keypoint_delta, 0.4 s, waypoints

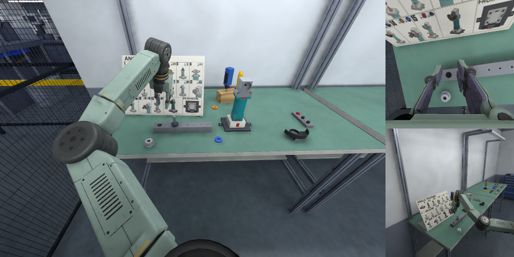R -145 329 607, -11 95 29, 98 16 -14, 33. Base. Head 9 39. Camera 481, 0 63 78, 100 0 0

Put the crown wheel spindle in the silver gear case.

R540512506527520434526503425 B500500500
